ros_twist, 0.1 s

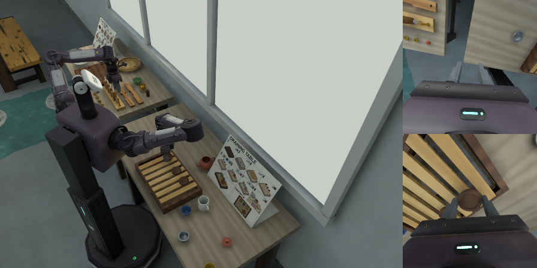R 336 -200 96, 0 0 -100, 87 49 1, 57. L 464 294 314, 0 0 -100, -28 -96 0, 37. Base. Camera -560 -1070 1440, 60 41 -69, 56 -83 -1

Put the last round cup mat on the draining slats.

right_twist: {linear: {x: 0.003, y: -0.008, z: -0.016}, angular: {x: 0.00, y: 0.00, z: 0.00}}
right_gripper: {position: 0.049}
left_twist: {linear: {x: 0.002, y: 0.005, z: -0.002}, angular: {x: 0.00, y: 0.00, z: 0.00}}
left_gripper: {position: 0.037}
cmd_vel: {linear: {x: 0.000, y: 0.000}, angular: {z: 0.00}}
